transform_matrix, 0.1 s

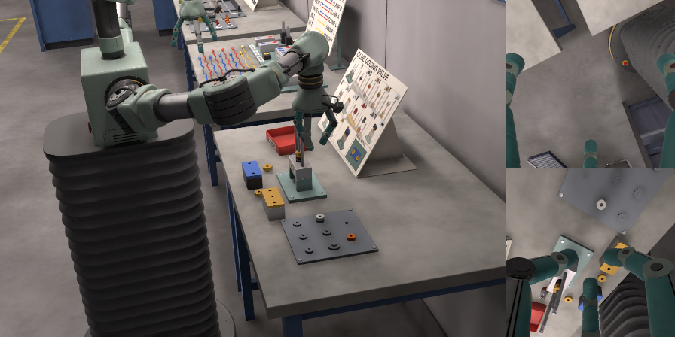R 473 -354 216, 0 0 -100, -100 8 0, 33, tips 0 -25 146, 22 12 146, -21 12 146. L 304 335 324, 0 0 -100, 0 -100 0, 142, tips 0 82 147, 71 -41 147, -71 -41 147. Base. Camera 21 -1684 864, 19 87 -45, 97 -25 -7
right matrix: -0.079 -0.997 0.002 0.473 -0.997 0.079 -0.003 -0.354 0.003 -0.002 -1.000 0.216; gripper: 0.033; thumb: 0.000 -0.025 0.146; index: 0.022 0.012 0.146; middle: -0.021 0.012 0.146
left matrix: 1.000 0.003 0.000 0.304 0.003 -1.000 -0.001 0.335 0.000 0.001 -1.000 0.324; gripper: 0.142; thumb: 0.000 0.082 0.147; index: 0.071 -0.041 0.147; middle: -0.071 -0.041 0.147
base: 0.000 0.000 0.000

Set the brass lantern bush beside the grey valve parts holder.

right matrix: -0.079 -0.997 -0.002 0.478 -0.997 0.079 -0.004 -0.289 0.004 0.001 -1.000 0.231; thumb: 0.000 -0.024 0.146; middle: -0.021 0.012 0.147
left matrix: 1.000 0.003 -0.001 0.305 0.003 -1.000 -0.002 0.336 -0.001 0.002 -1.000 0.324
